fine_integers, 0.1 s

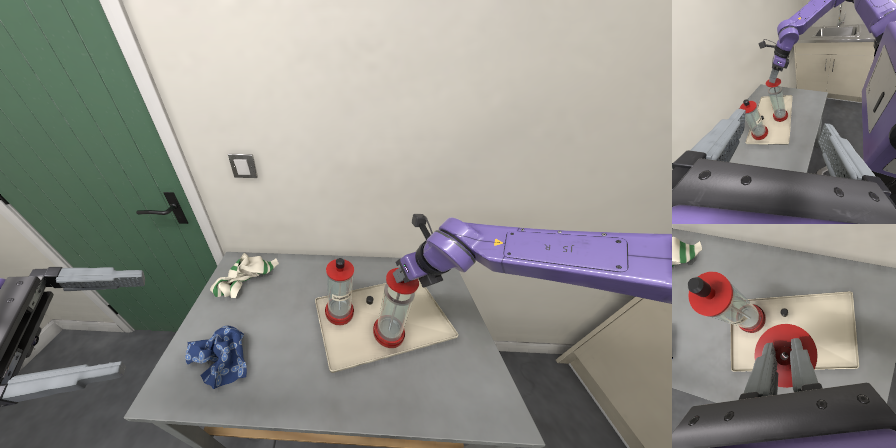R 532 -146 283, 43 19 -88, 41 -91 0, 21. L 273 263 479, 40 -84 -36, -91 -30 -30, 94. Base. Camera 137 4 730, 80 4 -60, 5 -100 0
53178,-14563,28317,-28849,-6140,-7262,2065,27338,26282,47860,16993,-15165,14382,9400,0,0,0

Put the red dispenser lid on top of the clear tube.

53291,-14640,27809,-28928,-6188,-7258,0,27316,26278,47868,16989,-15168,14381,9400,-11,1,2
